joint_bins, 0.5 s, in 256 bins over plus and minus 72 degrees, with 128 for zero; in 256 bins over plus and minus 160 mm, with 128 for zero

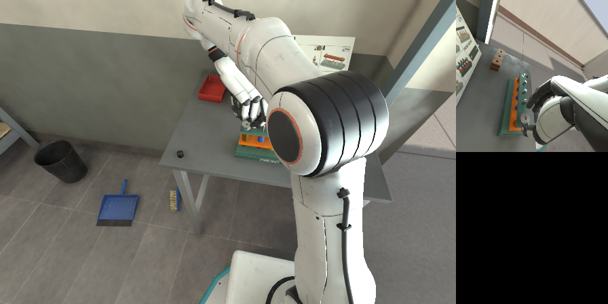R joints -35 24 74 -82 151 83, 513 207 158, -1 1 -100, -40 -92 0, 36, tips 22 38 177, 34 95 178, 9 96 178, -14 57 94, -30 55 84. Torso joints 376. Base. Camera 16 172 597, 62 12 -78, 19 -98 0

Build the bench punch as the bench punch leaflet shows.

119 100 165 148 57 114 69 128 128 128 128 128 128 128 128 128 128 128 128 128 128 128 128 128 128 128
